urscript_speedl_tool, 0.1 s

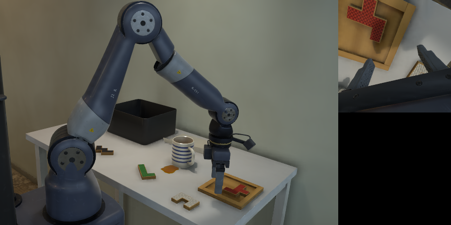R 167 479 883, 1 100 0, -3 0 -100, 86. Base. Camera 534, 1 29 96, 100 -5 0

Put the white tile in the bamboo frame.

speedl(in_tool([-0.080, 0.021, 0.013, 0.00, -0.01, -0.64]), a=5)
rq_move(57)
set_base([0.000, 0.000, 0.00])
